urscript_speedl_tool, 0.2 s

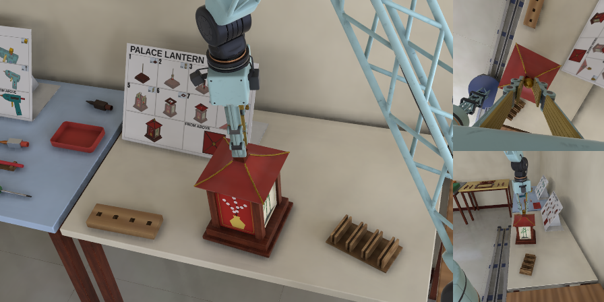R -73 1020 1074, 1 100 0, 11 0 99, 28. Base. Camera 1318, -7 70 72, 99 10 0

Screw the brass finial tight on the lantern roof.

speedl(in_tool([0.000, 0.000, 0.000, -0.02, 0.03, 1.53]), a=5)
rq_move(255)
set_base([0.000, 0.000, 0.00])
